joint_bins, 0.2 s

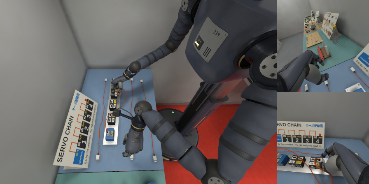R joints -5 23 -23 101 5 -39 68, 492 -152 845, 23 52 -82, 91 -41 0, 0, tips 13 37 124, 19 58 126, 7 45 63, -10 43 56, -22 42 51. L joints 33 35 -65 108 5 -108 142, 489 219 922, 35 -7 -93, -19 -98 0, 17, tips 15 -24 125, 15 -69 126, 7 -43 74, -10 -40 66, -22 -39 59. Torso joints 839. Base. Camera 471 370 1560, -15 -57 -81, -98 22 2

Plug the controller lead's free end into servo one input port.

134 132 122 110 155 165 126 0 128 128 129 128 128 128 128 128 128 128 128 128 128 128 128 128 128 128 128 128 128 128 44 128 128 128 128 128 128 128 128 128 128 128 128 128 128 128 128 128 128 128
